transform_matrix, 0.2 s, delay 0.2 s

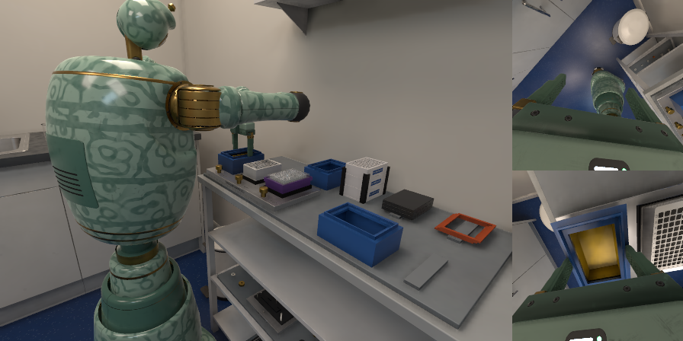R 465 -87 105, 0 -1 -100, -35 -94 1, 95. L 380 345 219, 0 0 -100, 29 -96 0, 110. Base. Camera -432 -717 400, 80 50 -33, 53 -85 1
right matrix: 0.937 -0.348 -0.003 0.465 -0.348 -0.937 -0.005 -0.087 0.000 0.006 -1.000 0.105; gripper: 0.095
left matrix: 0.958 0.288 0.004 0.380 0.288 -0.958 0.004 0.345 0.005 -0.002 -1.000 0.219; gripper: 0.110
base: 0.000 0.000 0.000

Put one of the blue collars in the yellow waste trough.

right matrix: 0.937 -0.350 0.005 0.465 -0.350 -0.937 0.000 -0.087 0.004 -0.002 -1.000 0.103; gripper: 0.109
